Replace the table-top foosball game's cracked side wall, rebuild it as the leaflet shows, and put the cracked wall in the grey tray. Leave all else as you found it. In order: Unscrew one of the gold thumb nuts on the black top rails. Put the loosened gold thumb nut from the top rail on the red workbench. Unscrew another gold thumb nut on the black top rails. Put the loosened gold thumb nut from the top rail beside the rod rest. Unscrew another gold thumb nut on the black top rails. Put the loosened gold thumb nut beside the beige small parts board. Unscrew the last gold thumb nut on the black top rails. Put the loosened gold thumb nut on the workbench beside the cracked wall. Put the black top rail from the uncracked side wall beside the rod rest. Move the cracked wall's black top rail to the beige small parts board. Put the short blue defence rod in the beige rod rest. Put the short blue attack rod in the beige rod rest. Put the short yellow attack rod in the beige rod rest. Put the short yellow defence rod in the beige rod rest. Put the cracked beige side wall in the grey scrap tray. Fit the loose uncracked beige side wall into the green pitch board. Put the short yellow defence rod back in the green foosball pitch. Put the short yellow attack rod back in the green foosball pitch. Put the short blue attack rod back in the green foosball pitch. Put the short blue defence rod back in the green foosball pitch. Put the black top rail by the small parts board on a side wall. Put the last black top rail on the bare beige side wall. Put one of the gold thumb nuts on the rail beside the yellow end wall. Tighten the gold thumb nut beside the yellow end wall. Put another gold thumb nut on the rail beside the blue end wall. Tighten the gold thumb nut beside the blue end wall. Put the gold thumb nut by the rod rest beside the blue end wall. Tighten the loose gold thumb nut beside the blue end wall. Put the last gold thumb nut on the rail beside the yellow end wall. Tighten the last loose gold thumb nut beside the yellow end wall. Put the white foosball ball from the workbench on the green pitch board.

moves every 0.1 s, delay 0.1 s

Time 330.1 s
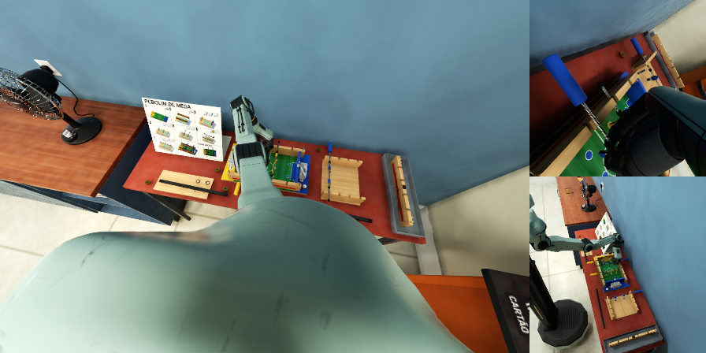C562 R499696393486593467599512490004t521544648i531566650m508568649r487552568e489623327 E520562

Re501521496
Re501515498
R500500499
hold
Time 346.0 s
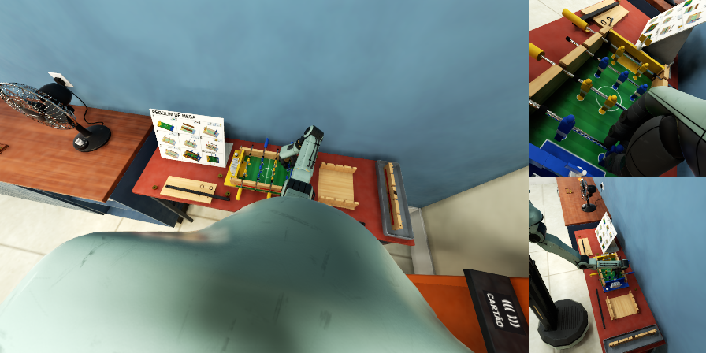C562 R533720385520598494406521526006t519542649i531567651m508568650r487552568e527643305 E520562

hold
Ri500501500m500501500
R500500500t500500499m500501500
Rt500498500i500503500m500503500
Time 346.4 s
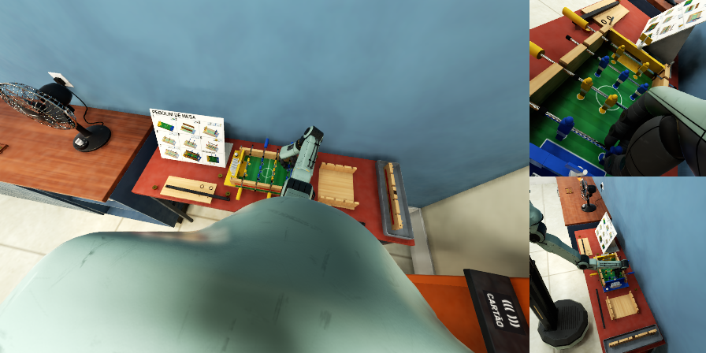C562 R533720385520598494406521526010t519540649i532568651m508570650r487552568e527643306 E520562

Rt500493500i500508499m500507500r500498503
Rt501493500i499510499r500497507
Rt501496500i499507499r500497508
R500499500t501500500i500502500r500498508
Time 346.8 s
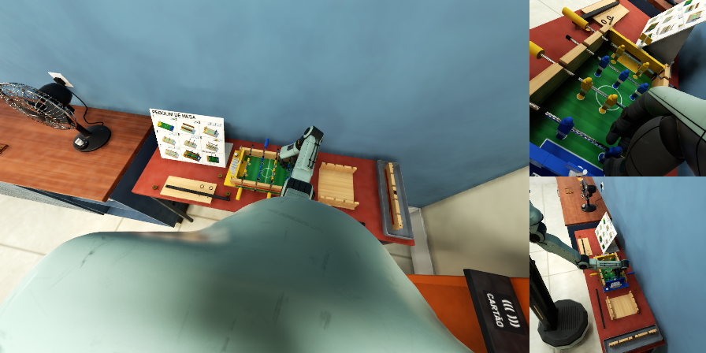C562 R533720385520598494406521526022t519535649i531575650m508575650r487550571e527643306 E520562

R499493500t500502500
R498485500i500499500r500500503
R495477500
R491471499t500499500i500501500m500501500r500500501
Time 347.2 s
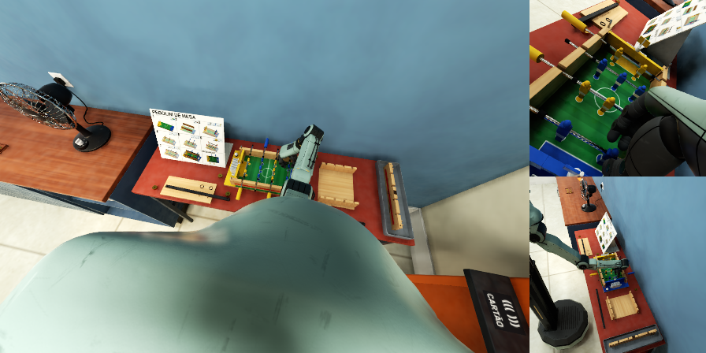C562 R532716385520598494406521526023t519535649i531577650m508577650r487548579e526644304 E520562

R482474496500503501500t500496500i500505500m500505500
R473482493500507501500t500495500
R467489491501512501500
R465495491501516501500
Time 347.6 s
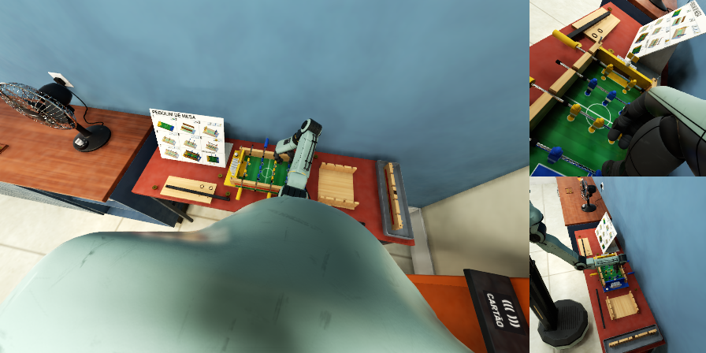C562 R523706383519598494408520533031t519531649i531581650m508581650r487548579e520650297 E520562

R460499488502518501500
R453500486502519501500
R448501484502519501500
R447501483502518501500
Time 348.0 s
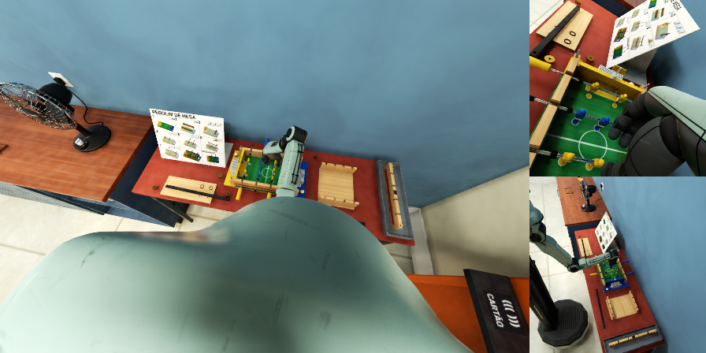C562 R508705379516598492419518555032t519530649i531582650m508582650r487548579e513657286 E520562

R447501483502518501500
R447501484503518501500
R447501484503518501500
R447500483503518502500
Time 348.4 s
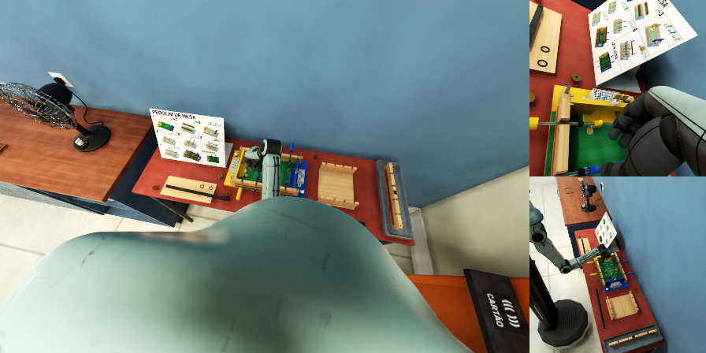C562 R483705371513599491440515579032t519530649i531582650m508582650r487548579e503664267 E520562

R448500484503518502500
R449500486502519501500
R448499486502519501500
R448500485503518502500
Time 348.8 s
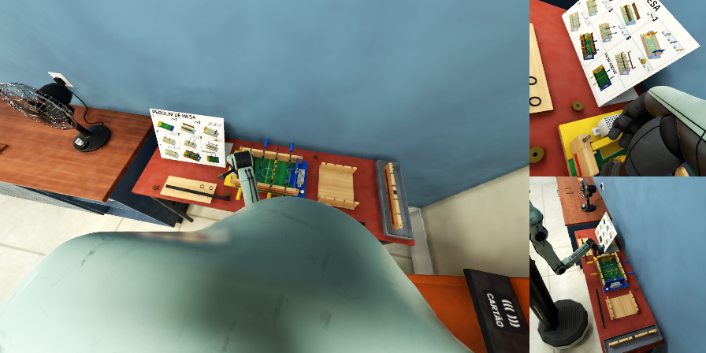C562 R460705364510599492465511593032t519530649i531582650m508582650r487548579e499665260 E520562

R448501484503518502500
R448501484502518501500
R448501485502518501500
R448500487502519502500
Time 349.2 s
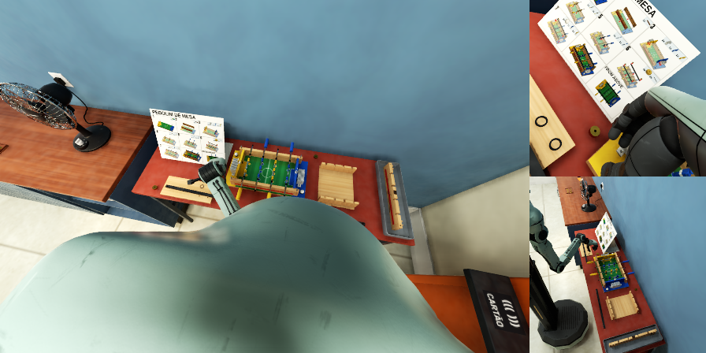C562 R438705356506600494492507599032t519530649i531582650m508582650r487548579e492664260 E520562

R452500487502519502500
R457500487502518501500
R462504488501515501500
R467509490501512501500
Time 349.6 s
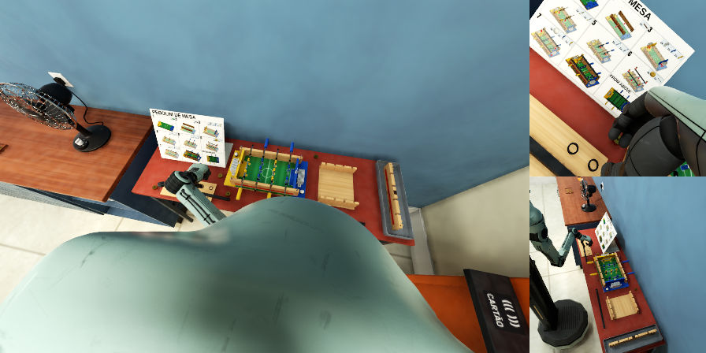C562 R418705350503600496520503598033t519530649i531582650m508582650r487548579e479661265 E520562

R475524492501508501500
R485538495
R494538498
R499528499
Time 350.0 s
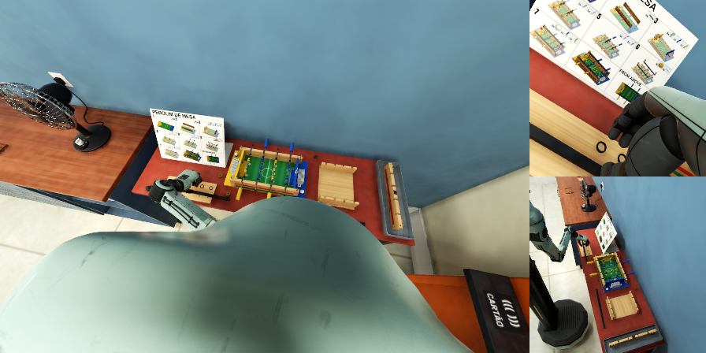C562 R409717347503600497530502595033t519530649i531582650m508582650r487548579e473659266 E520562

R501516499
hold
hold
R499505502500497500500
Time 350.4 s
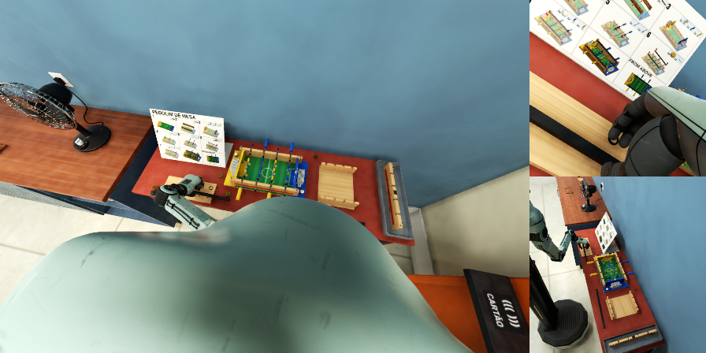C562 R408723346502600497529502596033t519530649i531582650m508582650r487548579e473659266 E520562

R499511503500496500500
R499514502500497500500
R499513500
R500511500
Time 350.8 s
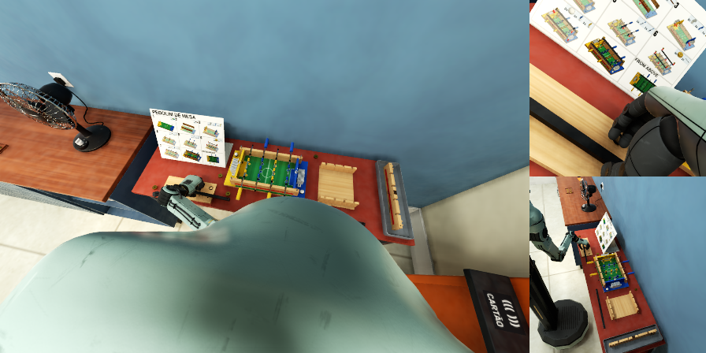C562 R408728347502600497525503597033t519530649i531582650m508582650r487548579e472658267 E520562

R500508500
R500504500
Rm500501500
hold
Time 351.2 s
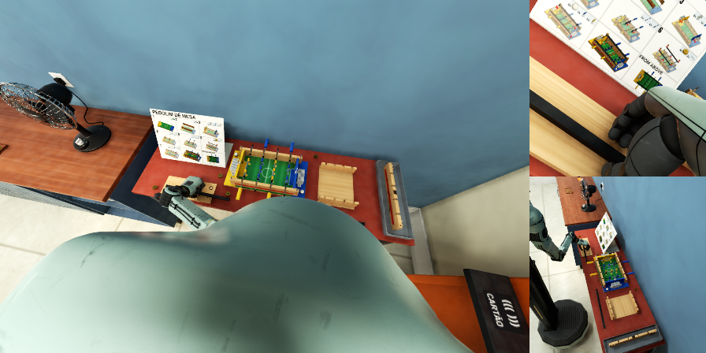C562 R407730348502600497525502597032t519530648i531582650m508581650r487548579e472658267 E520562

Rt501504500i500496500m500496500
R501504500i500495500m500495500
Ri500495500
R501504500t501505500i500495500m500495500
Rt501505500i500495500m500495500
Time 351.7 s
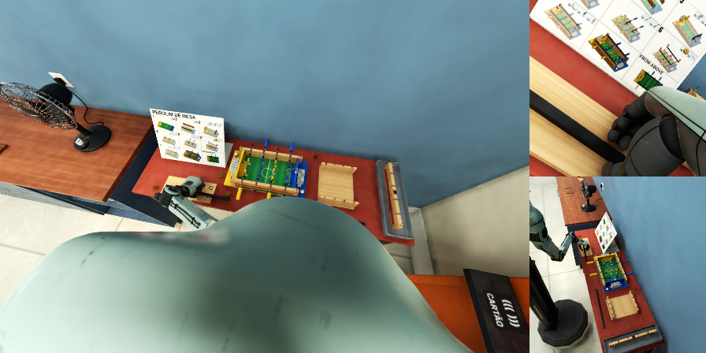C562 R407730348502600497525503597027t518531649i531577650m508577650r487548579e472658268 E520562

Rt501506500i500495500m500495500
R501504500500500499500t501507500i500494500m500495500
Rt502508500i500494500m500495500
Rt502508500i500494500m500495500
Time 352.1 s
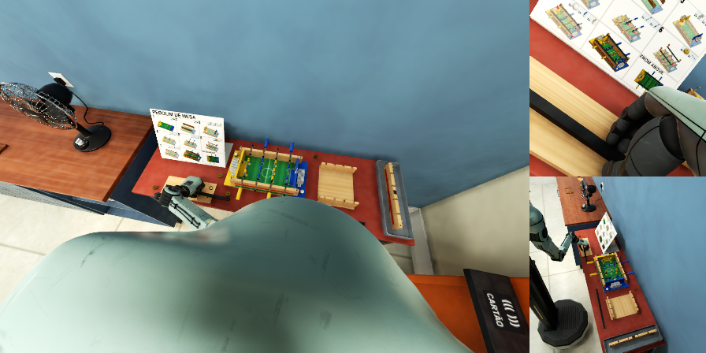C562 R407730348502600496525504597019t518533649i531570650m508570650r487548579e472658268 E520562

Rt502510499i500494500m500495500
R502502501t502511499i500494500m500495500
R502495500t502508498i499498499m500499499
R502487500t501511497i498496498m500497498r500500498
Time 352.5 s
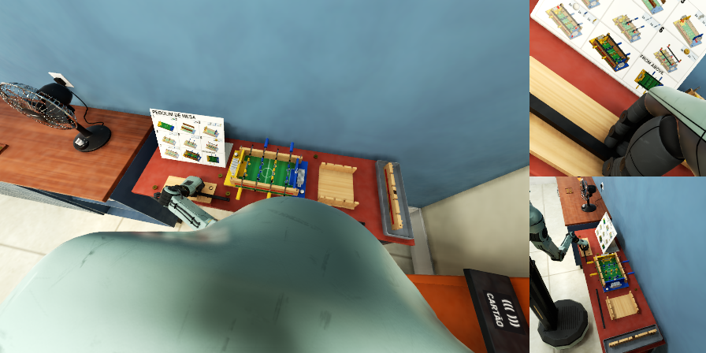C562 R407730347502600496525503597012t519535650i532566651m508567651r487548579e472658267 E520562

R501481500t501514496i498494497m499495497r500500496
R501481500t501514496i498493497m499494497
Rr500500496
R500497500r500500497
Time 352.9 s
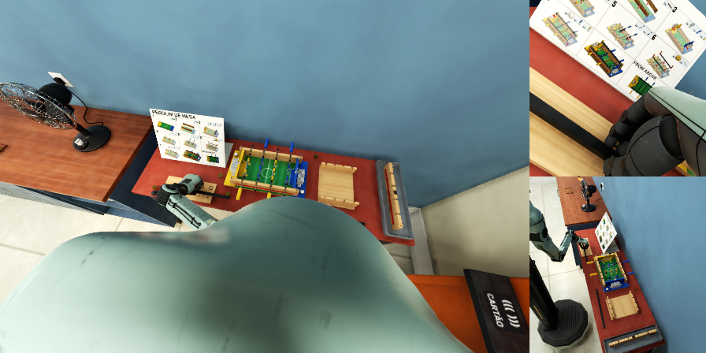C562 R408723347502600497525503597011t518537649i531567651m508568650r487548576e473659266 E520562

Rr500500497
Rm500494497r500501497
R500497500
R500487500r500501497
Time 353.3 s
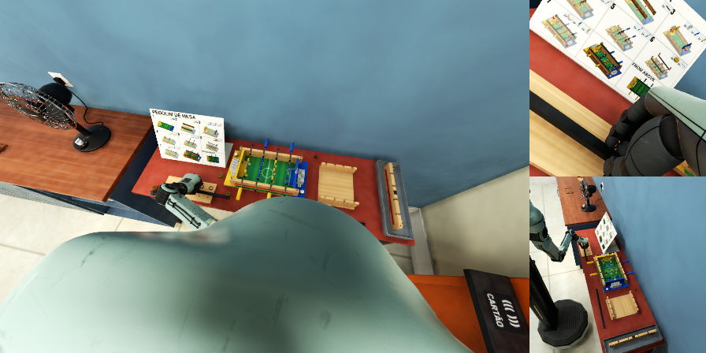C562 R408722347502600496525503597011t518537649i530567650m508567650r487549572e473659266 E520562

R501475500
R502463500r500501497
R508457500
R520459501
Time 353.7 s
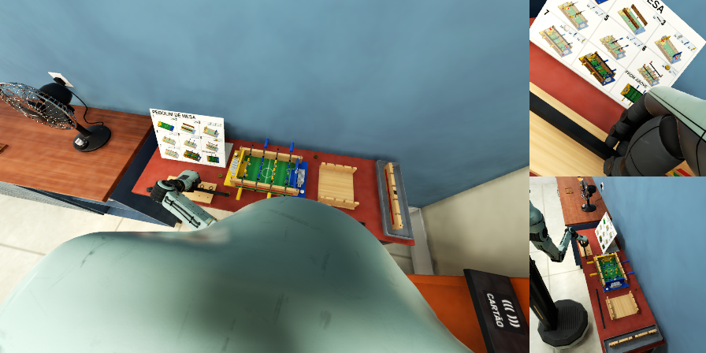C562 R409709347502600497525503597011t518537649i530567650m508567650r487550569e475659266 E520562

R533469502r500502499
R544482503
R551493503
R552498503500499499500
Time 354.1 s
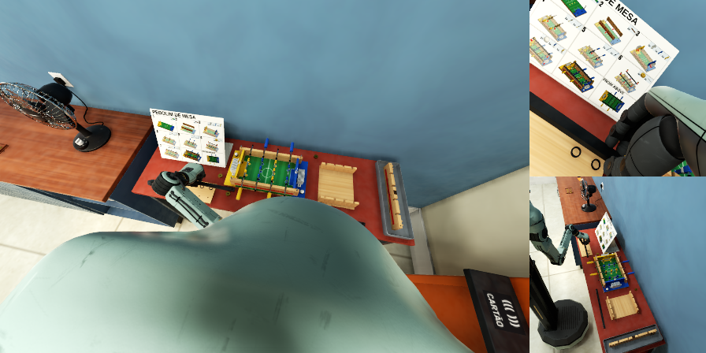C562 R424698348502600497525503597011t518537649i530567650m508567650r487552567e485663262 E520562

R552499503
R552500503
R551500504
R550500505
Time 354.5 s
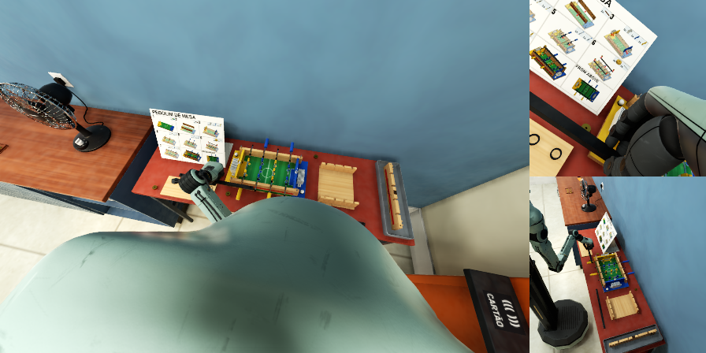C562 R447697350502600497524503597011t518537649i530567650m508567650r487552567e497666254 E520562

R551500505500500499500
R552500504
R551500503
R551500503
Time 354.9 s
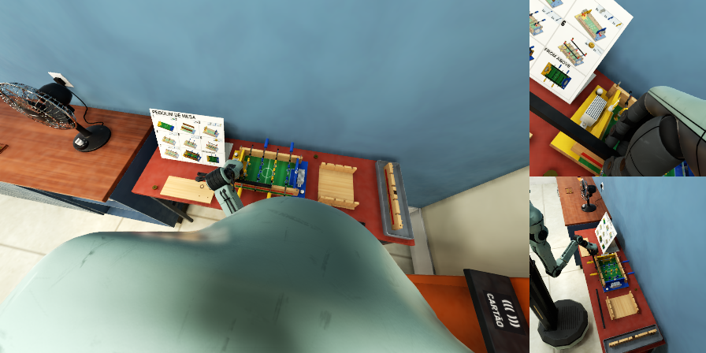C562 R467697352502600496523503597011t518537649i530567650m508567650r487552567e503666248 E520562

R550500503
R550501503500499499500
R546504504
R538510503
